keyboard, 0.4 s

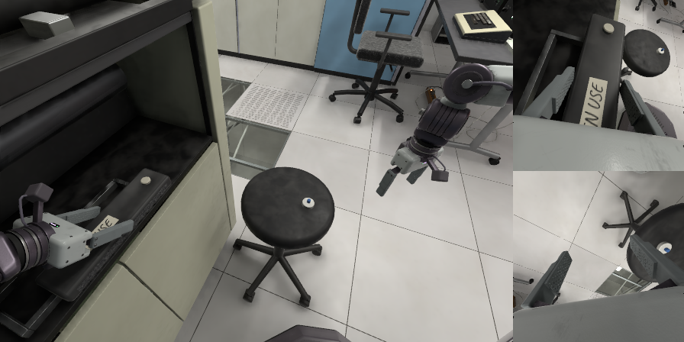R 405 537 434, 0 100 0, -92 0 -39, 104. L -303 445 265, 29 64 71, 93 0 -37, 79. Camera 1245, 0 74 67, 100 -1 0

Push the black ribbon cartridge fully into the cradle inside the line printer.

L> a29 r1 s8 x9
